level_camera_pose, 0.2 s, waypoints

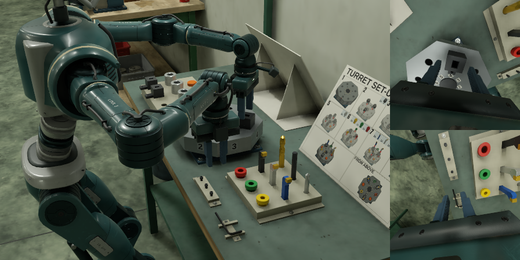R 27 647 1039, 0 100 0, 94 0 33, 26. L 131 664 1351, 0 100 0, -43 0 -90, 62. Base. Camera 798, -2 47 88, 100 4 0
R507662510500600500594500533026 L533666588500600500457500410062 B500500500

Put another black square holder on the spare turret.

L528658593500600500462500407062
